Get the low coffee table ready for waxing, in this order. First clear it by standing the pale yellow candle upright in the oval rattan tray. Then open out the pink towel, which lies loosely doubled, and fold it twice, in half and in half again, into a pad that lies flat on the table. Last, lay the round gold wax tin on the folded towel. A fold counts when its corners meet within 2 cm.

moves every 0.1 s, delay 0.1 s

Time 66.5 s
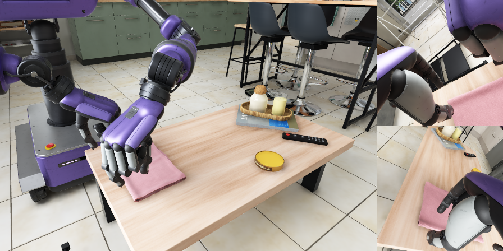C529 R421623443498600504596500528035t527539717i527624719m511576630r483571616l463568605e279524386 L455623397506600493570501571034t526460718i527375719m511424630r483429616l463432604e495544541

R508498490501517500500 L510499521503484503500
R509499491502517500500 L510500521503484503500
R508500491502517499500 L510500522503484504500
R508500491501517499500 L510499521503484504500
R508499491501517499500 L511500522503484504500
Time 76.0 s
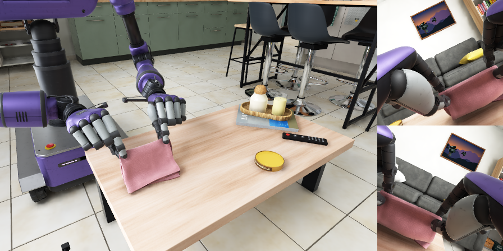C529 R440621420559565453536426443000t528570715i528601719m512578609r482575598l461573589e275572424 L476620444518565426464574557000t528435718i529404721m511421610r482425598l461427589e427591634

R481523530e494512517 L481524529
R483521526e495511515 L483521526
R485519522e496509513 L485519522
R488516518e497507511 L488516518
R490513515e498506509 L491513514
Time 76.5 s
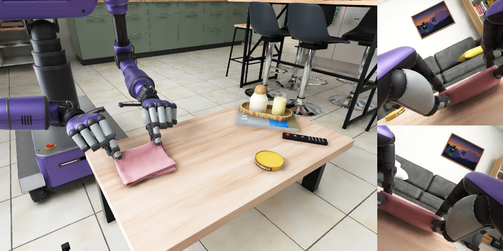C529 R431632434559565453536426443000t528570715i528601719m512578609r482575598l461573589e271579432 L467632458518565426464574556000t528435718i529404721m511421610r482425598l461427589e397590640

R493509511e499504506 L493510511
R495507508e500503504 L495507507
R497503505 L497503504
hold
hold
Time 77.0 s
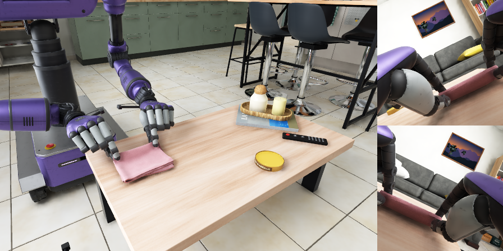C529 R428637438559566453537426443000t528570715i528601719m512578609r482575598l461573589e270581436 L464636462518565426464574556000t528435718i529404721m511421610r482425598l461427589e387589640

hold
R499498500498500499500 L500498500499501499500
R499496500496500497500 L500496500496501498500
R500495501494500496500 L500495500494500497500
R500494500493500495500 L499495500493500495500e472503471
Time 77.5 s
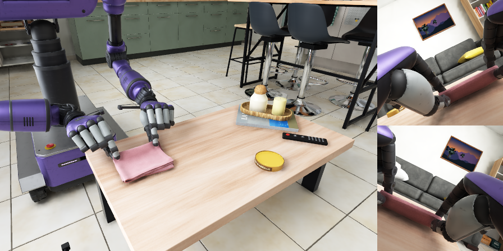C529 R428635438561562451535423446000t528570715i528601719m512578609r482575598l461573589e270581436 L464635462519562424466577554000t528435718i529404721m511421610r482425598l461427589e385589638

R500494499491500494500 L499495499491500494500e476503469
R500493499489500493500 L500494499489499494500e484504471
R500495500489500493500 L501495499489499494500e494505475
R501495500490500493500 L501496499490499494500e503506480
R501496499491500495500 L501496499491500495500e508506484
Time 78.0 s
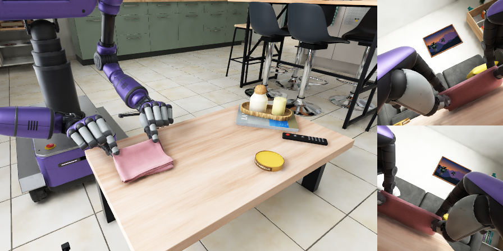C529 R429631437567545441525411461000t528570715i528601719m512578609r482575598l461573589e273582439 L465631461526545414475589539000t528435718i529404721m511421610r482425598l461427589e372589626

R500497499493500496500 L500498499493500496500e510506487
R500497499495500497500 L500498499495500497500
R500498500497500498500 L501498499497500498500e512505495
R500498500
hold
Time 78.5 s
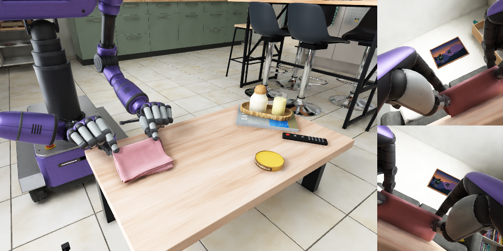C529 R429630436570534437519406471000t528571715i528601719m512578609r482575598l461573589e277583441 L466629460529534410481594529000t528434718i529404721m511421610r482425598l461427589e373591621

hold
L499499501
hold
hold
hold
R503493496499500499500 L503493496499500499500e514504497
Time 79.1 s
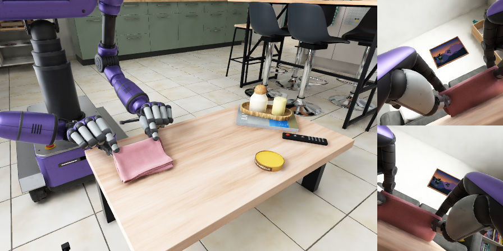C529 R429629436570535437520407470000t528571715i528601719m512578609r482575598l461573589e277583441 L465630460528534410480593530000t528434718i529404721m511421610r482425598l461427589e374591622

R506486491498500498500 L507486490498500498500e523506499
R510478484497500498500 L511478484497500498500e531507499
R513474480497500498500 L512474480497501498500e536508499
R516470475496500498500 L516470476497501498500e536508492
R517470473496500498500 L517470473497500498500e530508483
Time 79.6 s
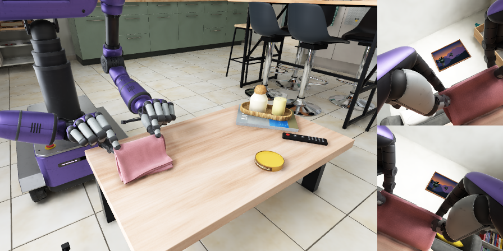C529 R433621430570530436517405474000t528571715i528601719m512578609r482575598l461573589e279580437 L469621454529530409482595526000t528434718i529404721m511421610r482425598l461427589e384593623

R518472472497500497500 L518472471497500498500e525508474
R519475472497500498500 L519476471498500498500
R518479472497500498500 L518479473498500498500
R516482475e514489489 L516482475498500498500
R513485480499499499500 L513485479
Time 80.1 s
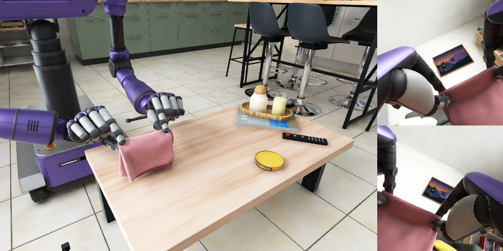C529 R443608415571525434514403479000t528571715i528601719m512578609r482575598l461573589e284574429 L479608438529525408485596522000t528434718i529404721m511421610r482425598l461427589e397597613

R511487484499500499500 L511487483498499499500
R507490488498500499500 L508490489
R505494492 L505494492
R502496496 L502496496
hold
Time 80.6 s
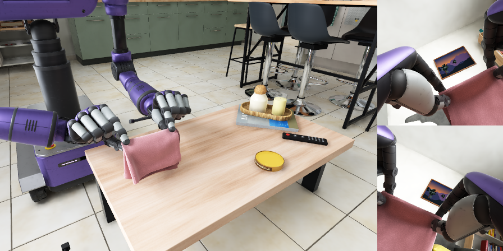C529 R449602406572523434513403481000t528571715i528601719m512578609r482575598l461573589e287570425 L485602430530523407487597520000t528434718i529404721m511421610r482425598l461427589e402598605

hold
R499499500
hold
hold
hold
